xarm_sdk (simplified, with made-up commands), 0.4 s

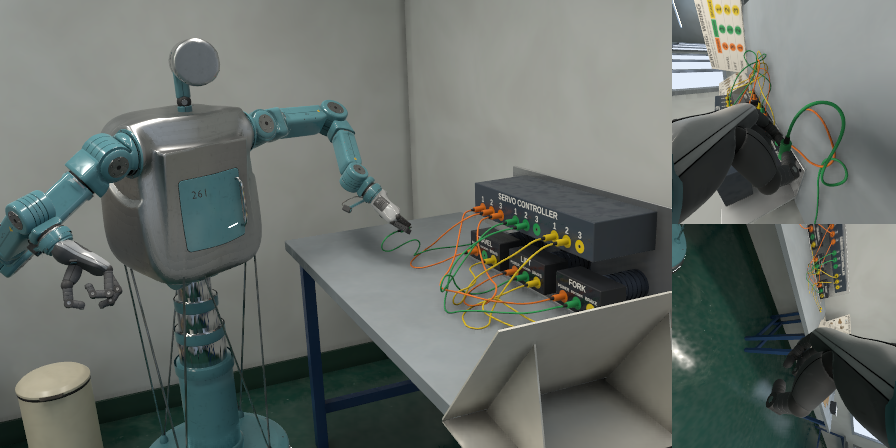R 371 -498 187, 38 -34 -86, 50 86 -12, 12, tips 17 28 107, 18 66 108, 6 44 74. L 414 477 96, 28 65 -70, -86 50 12, 4, tips 18 -33 106, 18 -59 108, 7 -45 62. Base. Camera 1531 -1073 653, -65 72 -26, 75 65 -7
right.set_servo_cartesian([371.1, -497.8, 186.9, -171.9, 29.9, 153.9])
right.set_gripper_position(107)
right.move_thumb(17.3, 27.8, 106.6)
right.move_index(17.7, 66.2, 107.9)
right.move_middle(6.1, 43.6, 73.9)
left.set_servo_cartesian([414.0, 476.9, 96.1, 170.5, 44.4, -126.6])
left.set_gripper_position(34)
left.move_thumb(18.1, -33.0, 106.4)
left.move_index(18.2, -58.9, 108.2)
left.move_middle(6.8, -44.9, 62.4)
base.move(0.0, 0.0, 0.0)

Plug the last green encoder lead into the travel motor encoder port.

right.set_servo_cartesian([371.3, -497.9, 186.7, -171.9, 29.9, 153.9])
right.move_thumb(17.3, 27.1, 106.2)
right.move_index(17.7, 66.0, 107.9)
right.move_middle(6.1, 43.6, 74.1)
left.set_servo_cartesian([471.9, 453.8, 73.4, 169.8, 44.3, -127.1])
left.set_gripper_position(5)
left.move_thumb(18.2, -37.1, 104.3)
left.move_index(19.0, -53.7, 105.3)
left.move_middle(6.8, -44.9, 62.3)
base.move(0.2, 0.1, 0.0)
